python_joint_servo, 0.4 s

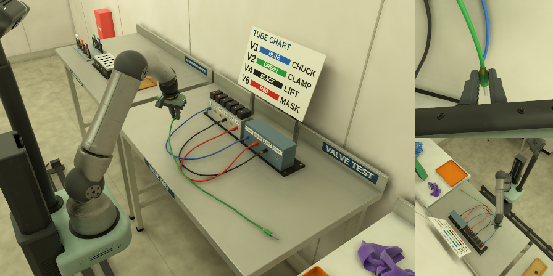R joints -9 31 31 98 -24 41 17, 530 314 96, 21 15 -97, -55 83 1, 13. Torso joints 476. Base. Camera -93 -887 907, 45 69 -57, 83 -55 0
arm.servo_j([-0.165, 0.545, 0.537, 1.715, -0.411, 0.720, 0.297])
arm.gripper.move(0.013)
torso.move(0.476)
base.move(0.000, 0.000, 0.000)

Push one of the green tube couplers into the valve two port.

arm.servo_j([-0.255, 0.644, 0.396, 1.516, -0.422, 0.804, 0.525])
arm.gripper.move(0.000)
